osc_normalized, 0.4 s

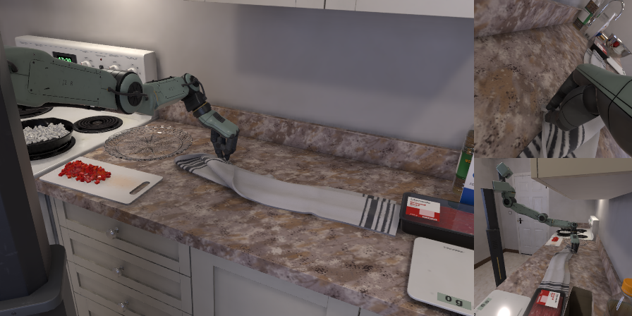R 580 -559 932, 0 0 -100, -56 -83 0, 0, tips 16 43 149, 23 61 150, 9 54 76, -14 51 68. Camera -611 -224 1518, 86 -27 -43, -30 -96 1

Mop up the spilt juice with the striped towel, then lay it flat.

[-0.033, 0.068, 0.166, -0.013, 0.019, 0.036, 0.99, 0.000, 0.000, 0.000, 0.000, 0.000, 0.000, 0.000, 0.000, 0.000, 0.000, 0.000, 0.000]
